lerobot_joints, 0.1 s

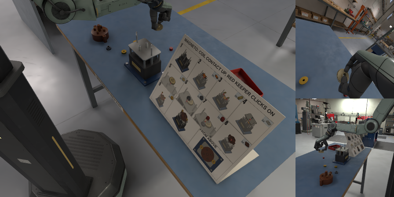R joints 52 18 73 22 -61 -39, 512 -419 107, -1 0 -100, 95 -32 -1, 7, tips 22 37 128, 24 72 130, 8 54 76, -14 51 68. Torso joints 830. Base. Camera -461 -545 738, 63 12 -77, 17 -99 -2
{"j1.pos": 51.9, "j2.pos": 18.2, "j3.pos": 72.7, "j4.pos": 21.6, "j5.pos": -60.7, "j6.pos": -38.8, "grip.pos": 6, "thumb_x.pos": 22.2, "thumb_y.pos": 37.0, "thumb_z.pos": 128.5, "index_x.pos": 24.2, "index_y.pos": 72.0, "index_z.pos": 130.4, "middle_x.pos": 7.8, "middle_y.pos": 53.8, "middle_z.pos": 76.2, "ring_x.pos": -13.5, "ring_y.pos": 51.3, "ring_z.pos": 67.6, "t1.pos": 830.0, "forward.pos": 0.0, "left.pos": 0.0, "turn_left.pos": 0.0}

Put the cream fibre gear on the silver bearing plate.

{"j1.pos": 55.2, "j2.pos": 16.5, "j3.pos": 82.4, "j4.pos": 23.5, "j5.pos": -72.0, "j6.pos": -43.5, "grip.pos": 0, "thumb_x.pos": 22.4, "thumb_y.pos": 42.0, "thumb_z.pos": 126.3, "index_x.pos": 25.1, "index_y.pos": 66.8, "index_z.pos": 128.0, "middle_x.pos": 7.8, "middle_y.pos": 53.8, "middle_z.pos": 76.1, "ring_x.pos": -13.5, "ring_y.pos": 51.4, "ring_z.pos": 67.5, "t1.pos": 830.0, "forward.pos": -0.1, "left.pos": 0.0, "turn_left.pos": 0.0}
